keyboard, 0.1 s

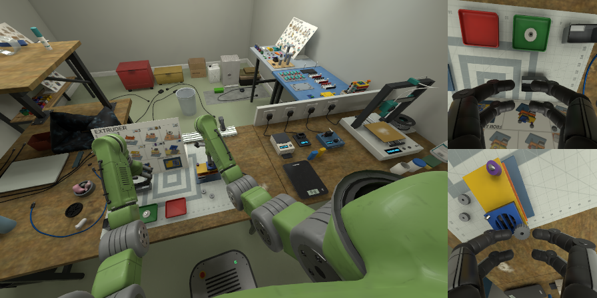R -34 678 474, 16 99 -2, 14 0 99, 29, tips 18 -22 131, 18 23 131, -18 22 130, -18 -22 130. L -384 649 332, 0 100 0, -96 0 -28, 22, tips 18 19 131, 18 -19 130, -18 -19 130, -18 18 130. Base. Camera 787, 0 78 63, 100 0 0

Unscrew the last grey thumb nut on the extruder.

R> x1
